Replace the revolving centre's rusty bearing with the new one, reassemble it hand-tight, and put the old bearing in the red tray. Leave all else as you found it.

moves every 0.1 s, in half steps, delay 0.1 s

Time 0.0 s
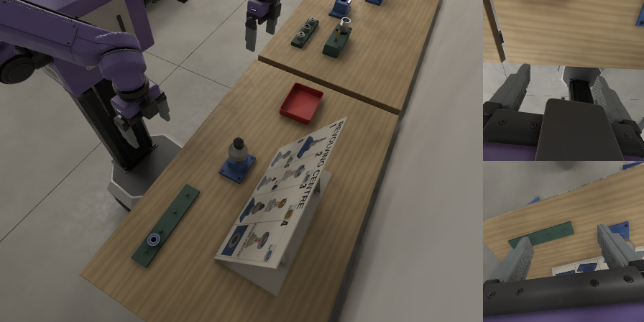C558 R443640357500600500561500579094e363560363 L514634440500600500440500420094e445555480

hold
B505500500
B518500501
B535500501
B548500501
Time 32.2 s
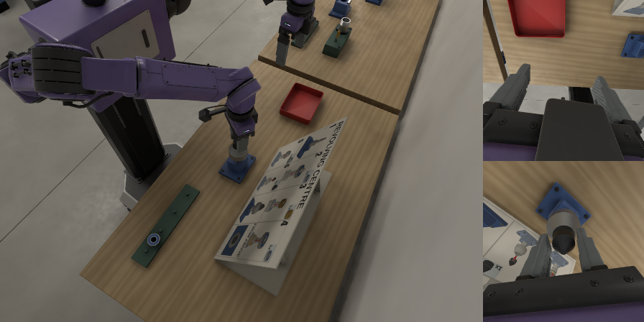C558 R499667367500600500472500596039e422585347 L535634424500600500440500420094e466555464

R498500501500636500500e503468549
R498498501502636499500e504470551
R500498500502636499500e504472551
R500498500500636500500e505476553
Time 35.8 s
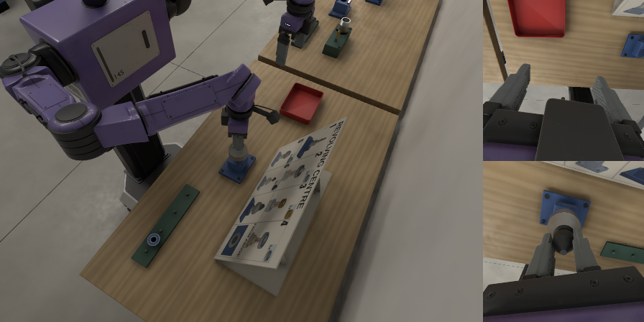C558 R498666367500600500489500401029e422609333 L535634424500600500440500420094e466556464

R498464497500508500500 L463522447
R493452488500516500500 L449528428
R475458457500528500500 L441530414
R457474425500534500500e447482456 L439530410
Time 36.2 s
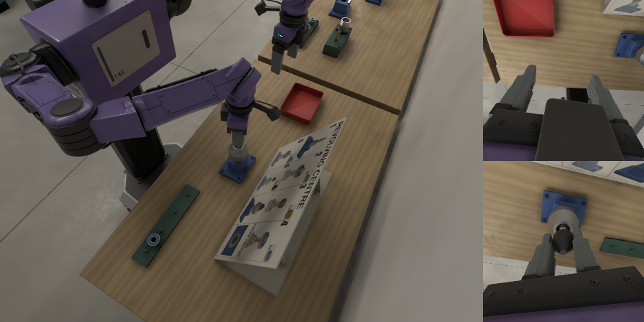C558 R498660366500600500484500401029e421606333 L529638416500600500440500420078e464556461

R441502398500540500500e429498439 L438530411
R436524387501540502500e422510436 L438534411e493508467
R434544384501542502500e418518441 L440538415e508512477
R436550384501542502500e419524447 L444538414e521514481
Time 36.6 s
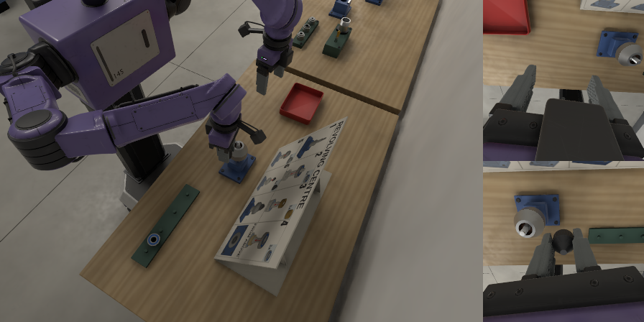C558 R487662347501600500460501408029e407606322 L518644399500600500440501420078e461558452

R440552387500542500500e423526454 L442538415e525516479
R442550386498540501500e427526461 L439538413e525520474
R442552386498540501500 L437538409e523524468
R441550384498540501500 L440540407e527532462
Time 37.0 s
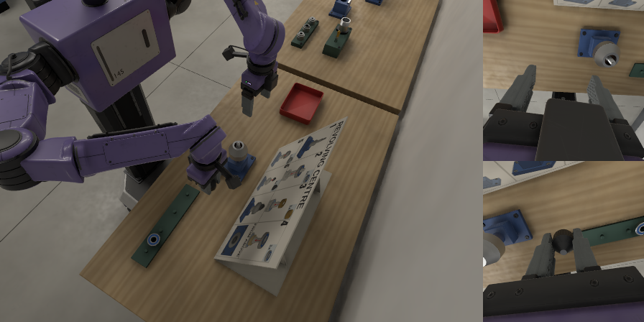C558 R479669331501600500441500419029e398609316 L509650387500600500440500420078e464560449

R441550384500542500500 L447544408e530538455
R439548385500542500500 L453550414e531544453
R440548387500542500500 L464556433e529542458
R440552391500540500500 L475558457e527536471
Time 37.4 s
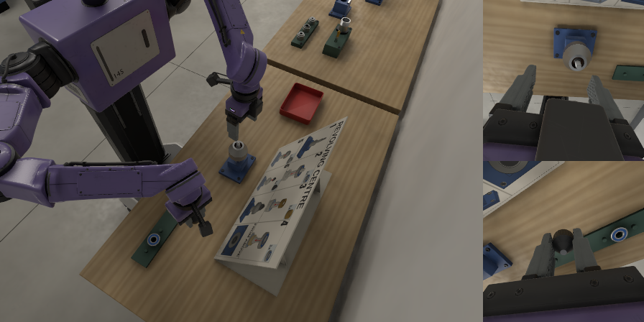C558 R467679309500600500422501438029e384614312 L500659370500600500440500420078e470568440

R442560395500540500500 L488552479e522526483
R446568406498538501500 L496542493
R459574429498534501500 L502526499
R474572455498528501500
